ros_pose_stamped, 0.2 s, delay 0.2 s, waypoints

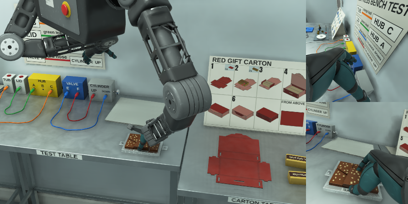R 135 -132 34, -9 43 -90, 87 47 15, 27, tips 15 19 125, 15 76 126, 7 45 63, -11 42 56. L 213 240 254, 56 27 -78, 57 -81 13, 96, tips 15 12 123, 21 -106 124, 4 -106 125, -13 -107 122. Base. Camera -627 -1074 920, 57 65 -50, 76 -66 0
right_pose: {position: {x: 0.1345, y: -0.1316, z: 0.0344}, orientation: {x: -0.483, y: -0.846, z: -0.171, w: 0.149}}
right_gripper: {position: 0.0269}
right_thumb: {thumb_x: 0.0155, thumb_y: 0.0186, thumb_z: 0.1245}
right_index: {index_x: 0.0151, index_y: 0.0762, index_z: 0.1257}
right_middle: {middle_x: 0.0066, middle_y: 0.0448, middle_z: 0.0628}
right_ring: {ring_x: -0.0106, ring_y: 0.0423, ring_z: 0.0561}
left_pose: {position: {x: 0.2129, y: 0.2397, z: 0.2537}, orientation: {x: -0.893, y: -0.306, z: -0.328, w: 0.038}}
left_gripper: {position: 0.0960}
left_thumb: {thumb_x: 0.0150, thumb_y: 0.0120, thumb_z: 0.1231}
left_index: {index_x: 0.0211, index_y: -0.1057, index_z: 0.1242}
left_middle: {middle_x: 0.0040, middle_y: -0.1062, middle_z: 0.1253}
left_ring: {ring_x: -0.0125, ring_y: -0.1069, ring_z: 0.1215}
base: {forward: 0.0000, left: 0.0000, turn_left: 0.000}

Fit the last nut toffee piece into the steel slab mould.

right_pose: {position: {x: 0.1347, y: -0.1314, z: 0.0337}, orientation: {x: -0.484, y: -0.846, z: -0.167, w: 0.149}}
right_gripper: {position: 0.0317}
right_thumb: {thumb_x: 0.0154, thumb_y: 0.0146, thumb_z: 0.1243}
right_index: {index_x: 0.0153, index_y: 0.0802, index_z: 0.1256}
right_middle: {middle_x: 0.0066, middle_y: 0.0448, middle_z: 0.0627}
right_ring: {ring_x: -0.0107, ring_y: 0.0424, ring_z: 0.0561}
left_pose: {position: {x: 0.2126, y: 0.2401, z: 0.2542}, orientation: {x: -0.893, y: -0.303, z: -0.330, w: 0.041}}
base: {forward: -0.0001, left: 0.0002, turn_left: 0.000}
